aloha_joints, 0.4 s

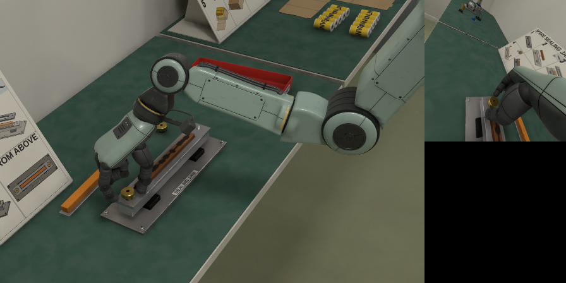R joints -32 22 85 23 -77 -39, 542 404 920, 0 0 -100, 31 95 0, 21, tips 20 28 148, 20 84 149, 8 53 80, -13 50 71. Torso joints 740. Camera -264 870 1737, 60 -52 -61, -68 -74 -4
[-0.564, 0.379, 1.476, 0.407, -1.347, -0.682, 0.18, 0.020, 0.028, 0.148, 0.020, 0.084, 0.149, 0.008, 0.053, 0.080, -0.013, 0.050, 0.071, 0.740]

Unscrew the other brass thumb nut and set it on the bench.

[-0.581, 0.355, 1.515, 0.347, -1.320, -0.570, 0.21, 0.020, 0.026, 0.148, 0.020, 0.086, 0.150, 0.008, 0.052, 0.089, -0.013, 0.049, 0.080, 0.740]
